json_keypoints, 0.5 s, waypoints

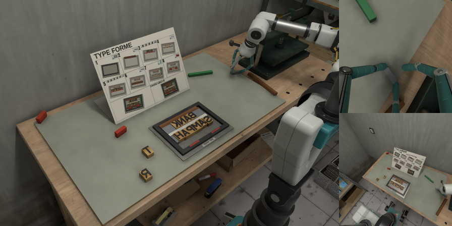R 576 -439 33, 31 -14 -94, 6 -98 17, 40, tips 0 -28 200, 20 11 198, -24 15 199. Base. Camera -118 701 854, 53 -52 -67, -66 -75 5
{"arm": {"points": [538.1, -421.5, 145.8, 574.2, -409.1, 28.2, 577.5, -468.0, 38.2], "thumb": [0.0, -27.7, 199.6], "index": [19.5, 11.5, 198.5], "middle": [-24.3, 15.0, 199.2]}, "base": [0.0, 0.0, 0.000]}

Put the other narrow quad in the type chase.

{"arm": {"points": [539.6, -420.1, 152.7, 574.9, -408.4, 34.8, 578.3, -467.3, 45.2], "thumb": [0.0, -25.3, 199.3], "index": [23.9, 14.0, 199.7], "middle": [-23.5, 13.1, 198.7]}, "base": [0.0, -0.2, 0.000]}
